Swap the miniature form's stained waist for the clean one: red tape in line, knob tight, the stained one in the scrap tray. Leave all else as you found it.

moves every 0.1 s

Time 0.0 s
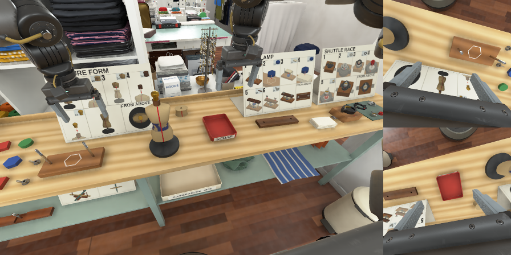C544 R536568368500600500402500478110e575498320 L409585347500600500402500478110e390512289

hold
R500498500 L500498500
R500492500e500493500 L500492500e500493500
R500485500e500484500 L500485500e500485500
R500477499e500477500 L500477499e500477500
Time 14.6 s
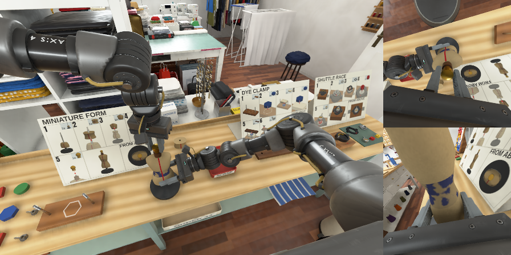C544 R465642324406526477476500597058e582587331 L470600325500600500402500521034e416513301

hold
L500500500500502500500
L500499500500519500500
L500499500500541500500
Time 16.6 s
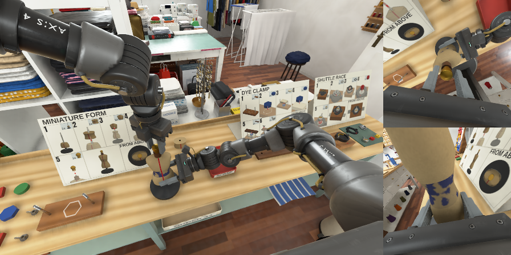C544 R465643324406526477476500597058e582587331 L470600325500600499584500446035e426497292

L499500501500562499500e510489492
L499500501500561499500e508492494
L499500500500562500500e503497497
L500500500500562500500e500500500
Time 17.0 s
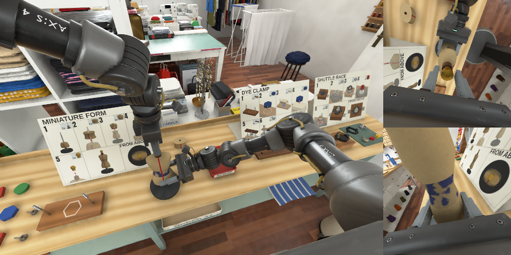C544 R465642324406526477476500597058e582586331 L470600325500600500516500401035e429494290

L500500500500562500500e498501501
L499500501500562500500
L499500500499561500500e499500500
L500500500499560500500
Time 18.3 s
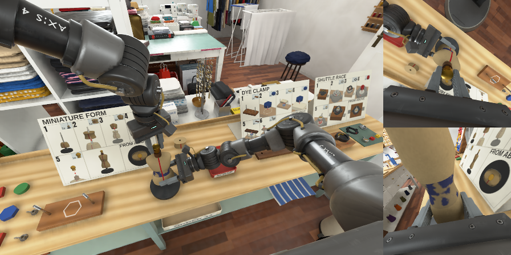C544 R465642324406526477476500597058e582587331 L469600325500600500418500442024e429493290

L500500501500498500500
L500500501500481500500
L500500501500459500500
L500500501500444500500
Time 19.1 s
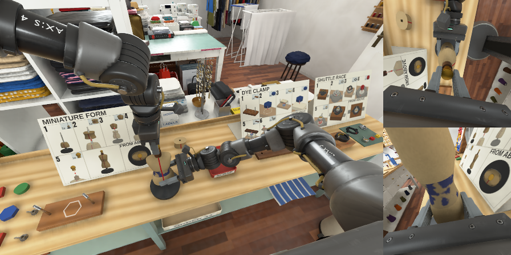C544 R465643324406526477476500597058e582587331 L469600325500600500523500403024e424499293

L500500501500438500500
L500500501500438500500
L500500501500438500500
L500500501500437500500e495509505
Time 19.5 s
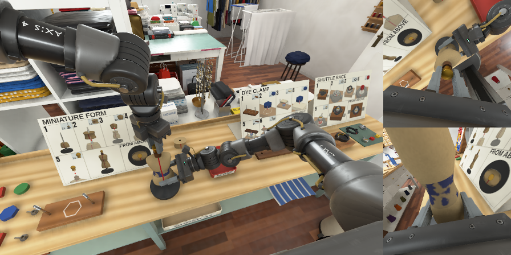C544 R465643324406526477476500597058e582587331 L469600325500600499587500452024e421503296

L500500502500438501500
L500500502500438501500
L500500502500438501500
L500500501501437501500
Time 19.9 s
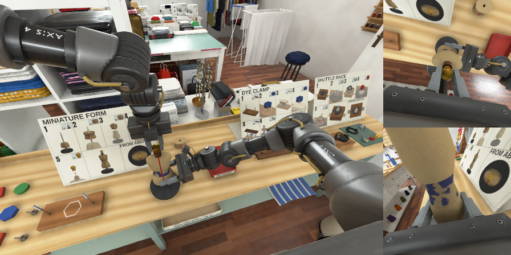C544 R465643324406526477476500597058e582587331 L470600325500600499595500532024e418507298

L500500501501437501500e497509504
L500499501500438501500
L500499502500438500500
L500499502500438500500e499506503
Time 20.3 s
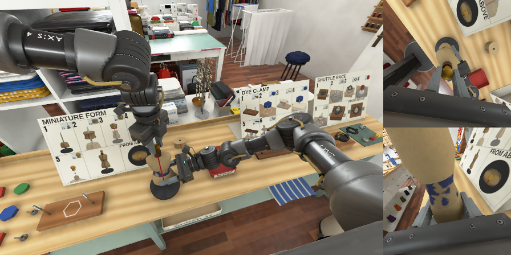C544 R465642324406526477476500597058e582586331 L469600325500600500539500592024e416511299

L500499501500438500500e502499500
L500499501500438500500
L500499500500438500500e500500500
L500499501500437500500e502497499
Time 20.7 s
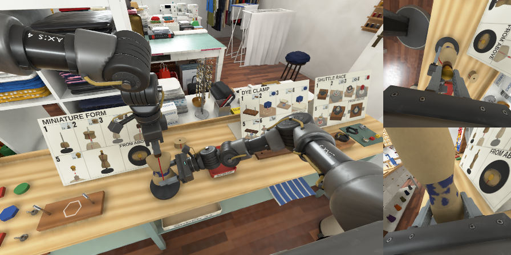C544 R465643324406526477476500597058e582587331 L470600325500600500457500590024e416512300

L501499501500440500500
L501499501500457500500
L501499501500479500500
hold
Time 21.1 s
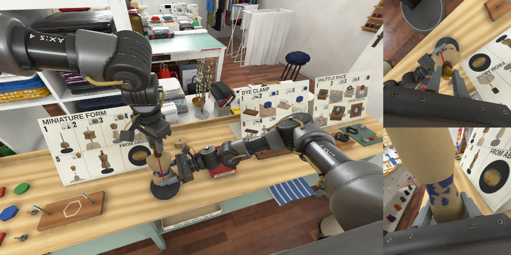C544 R466643324406526477476500597058e582587331 L470600325500600500420500559024e416513300

hold
L500500500500500500500
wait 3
L500500500500500500514
L500500500500500500511
hold
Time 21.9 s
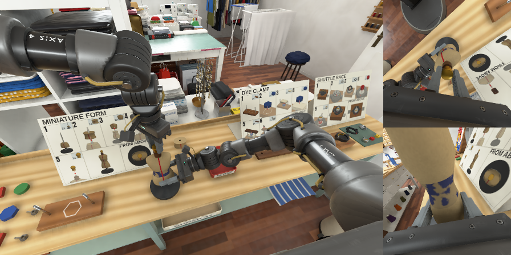C544 R465643324406526477476500597058e582587331 L470600325500600500419500559028e416513300

hold
L500500501500501500500
L500500501500515500500
L500500501500538500500
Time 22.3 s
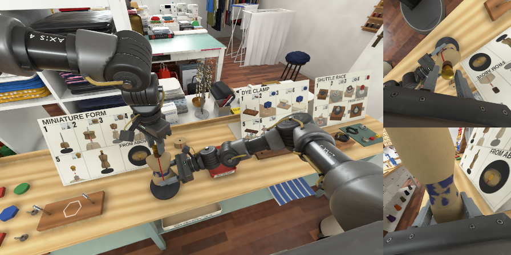C544 R465643324406526477476500597058e582587331 L470600325500600500423500564035e416512300

L499500500500555500500
L499500500500561500500e504488495
L499500500500562500500
L500499500500562500500
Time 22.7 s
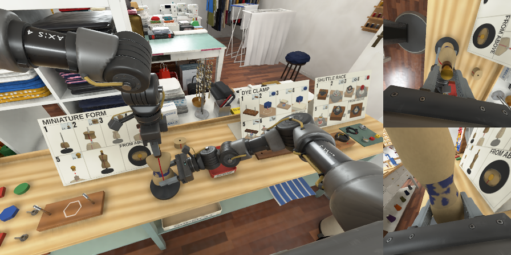C544 R465643324406526477476500597058e582587331 L470600325500600500490500600035e418509299

L500500500499561500500e506489494
L500500501499561500500
L500500501500562500500
L499499500500562499500e505488494
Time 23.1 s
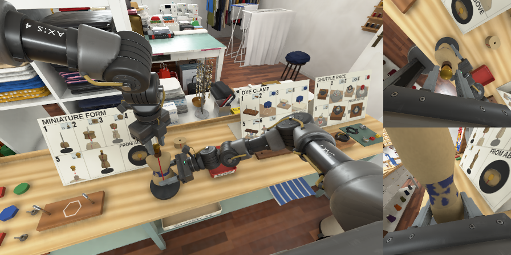C544 R465642324406526477476500597058e582586331 L470600325499600500567501574035e420504297

L499500499500562499500
L499500500500561500500
L499500500500562500500
L500500501500562500500e509488493
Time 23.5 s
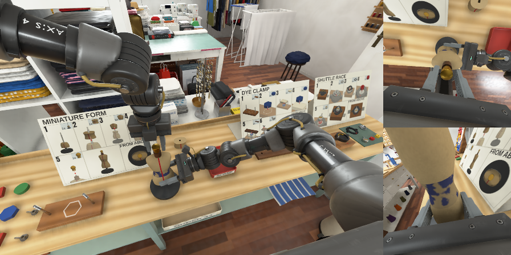C544 R465643324406526477476500597058e582587331 L470600325499600500600501500035e423501294

L500500500500562499500
L500500500500561500500
L499500500500562500500
L499500501500561500500e511490493
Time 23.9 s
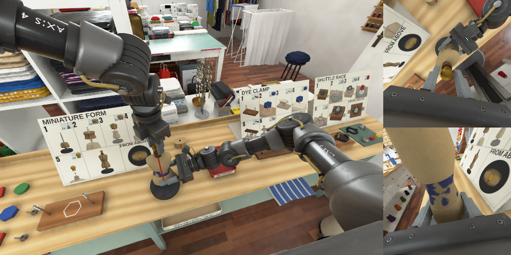C544 R465643324406526477476500597058e582587331 L470600325499600500567500425035e426497292

L500500501499562499500
L500500501499562500500
L499500500500562500500e502497498
L499500500500562500500e498501501
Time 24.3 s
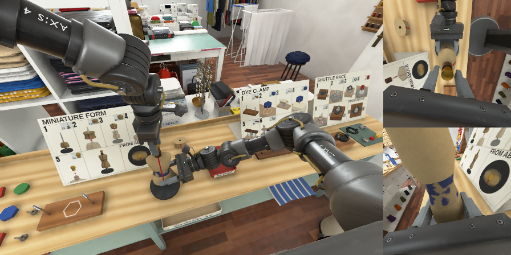C544 R465643324406526477476500597058e582587331 L470600325499600500489500401035e429493290

L499500500500561499500
L499500501500562499500
L499500500500548500500
L500500500500525500500
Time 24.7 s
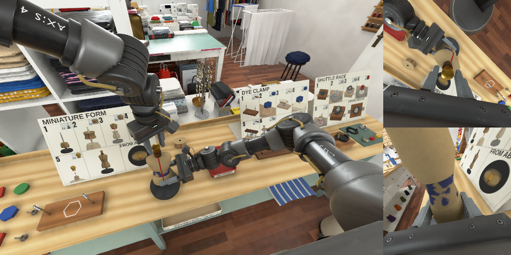C544 R465643324406526477476500597058e582587331 L469600325500600500422500437035e430493289

hold
L499501501500500500465
hold
hold
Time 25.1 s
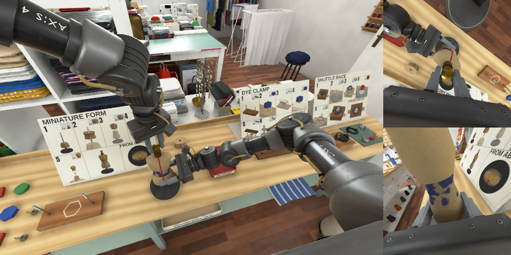C544 R465643324406526477476500597058e582587331 L469600325500600500419500442025e430492289

L500500500500500500500
hold
L500500501500486500500
L500500501500463500500
L501500501500445500500
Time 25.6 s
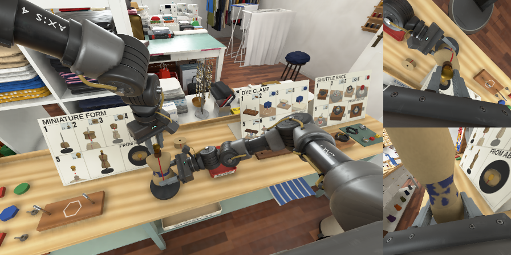C544 R465643324406526477476500597058e582587331 L469600325500600500432500426024e429493290

L501500501500439500500
L501500501500438500500
L501499501500438500500
L501499500500438500500
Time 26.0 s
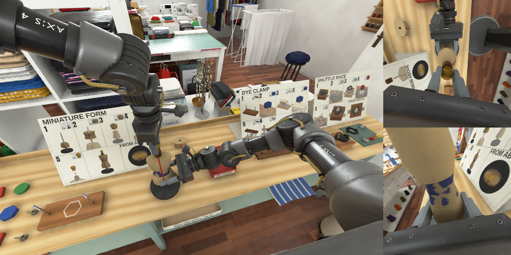C544 R466643324406526477476500597058e582587331 L469600325499600500508500400024e425498293

L501499501500438500500e492509505
L501499501500437500500
L501499501501438500500
L501499501501438500500
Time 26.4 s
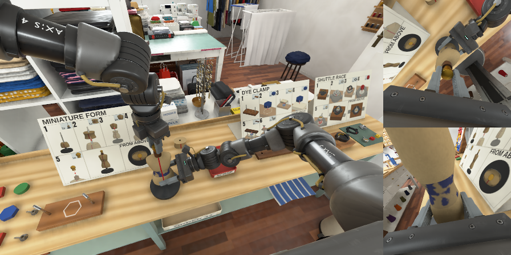C544 R465642324406526477476500597058e582586331 L469600325500600499580500440024e422502295

L501499501501438500500e494509505
L501499501501438500500
L501499502500438500500
L501499502500439500500
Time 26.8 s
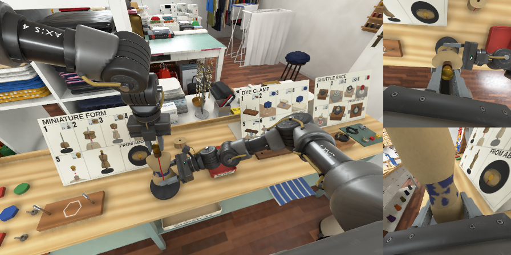C544 R465643324406526477476500597058e582586331 L470600325500600500598500519024e419506297

L501499502500438500500e497508504
L500499501501438501500
L500499501500438501500
L500499501500439500500
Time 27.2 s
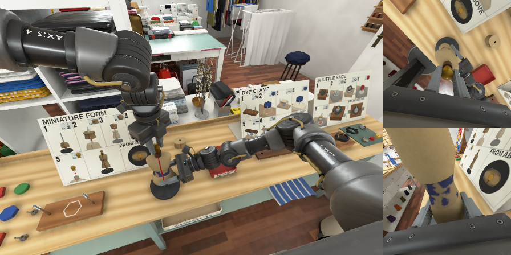C544 R465643324406526477476500597058e582587331 L470600325500600500552500586024e417510299

L500499501500438500500e499504502
L500499501500438500500e502498499
L500499501500438500500
L500499501500438500500e502498499
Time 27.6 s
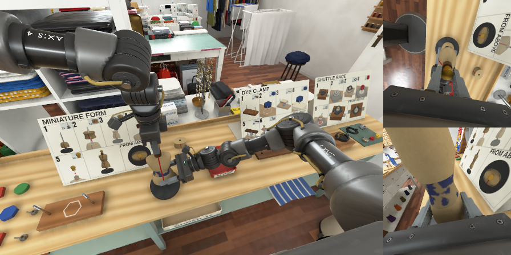C544 R465642324406526477476500597058e582586331 L470599325500600500471500596024e416511300

L500499501500438500500e503498500
L500499500500453500500
L500499500500475500500
hold
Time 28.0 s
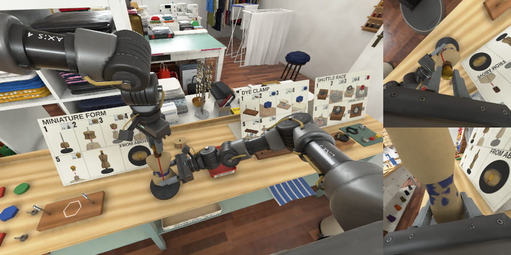C544 R465643324406526477476500597058e582587331 L470600325500600500420500560024e416512300

hold
L501499500500501500514
L501499500500501500511
hold
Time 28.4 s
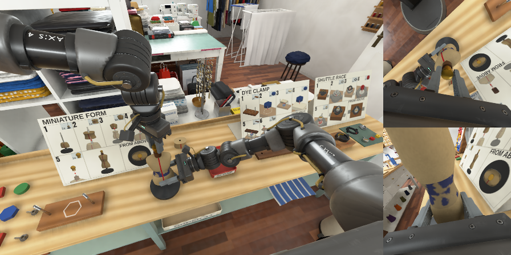C544 R465643324406526477476500597058e582587331 L470600325500600500420500560033e417512300

L500499500500500500500
hold
L499501500500514500500
L499501500500537500500
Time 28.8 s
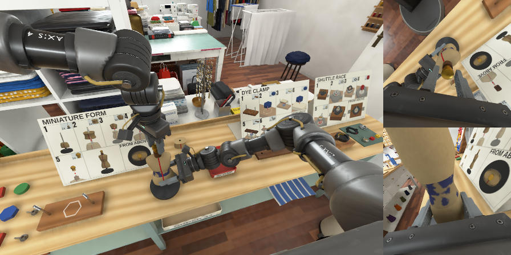C544 R465643324406526477476500597058e582587331 L470600325500600500427500569035e416511300

L500500500500555500500e505489495
L499500500500561500500
L499499500500562500500
L499500500500562500500e506489495
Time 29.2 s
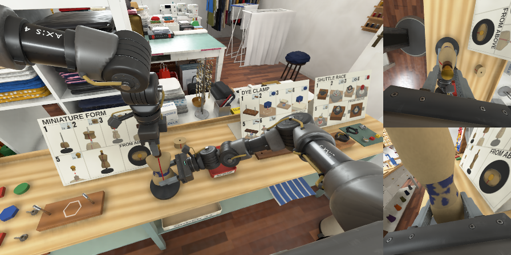C544 R465642324406526477476500597058e582587331 L470599325500600500501500600035e418508298

L500500501500562500500
L500500501500561500500
L500500501500562500500e507488494
L499500500500562500500
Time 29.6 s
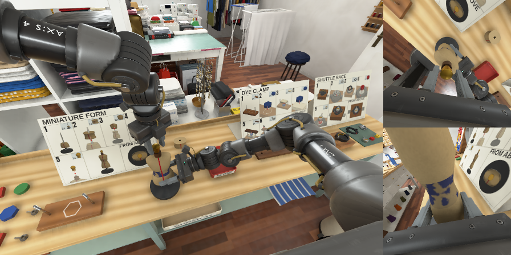C544 R465643324406526477476500597058e582587331 L470600325499600500575501567035e421503296

L499500500500561500500
L499500500499562499500e507490494
L500500500499562500500
L500500500500562500500
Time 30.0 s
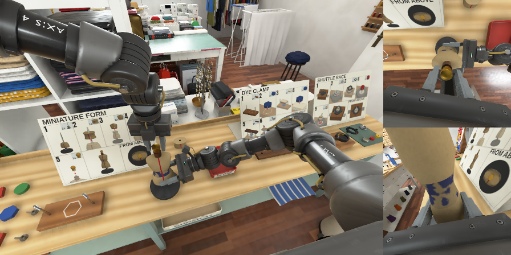C544 R465643324406526477476500597058e582587331 L470600325499600499599501489035e424499293

L500500500500561499500
L499500500500561499500e508489493
L499500500500561500500
L499500500500562500500
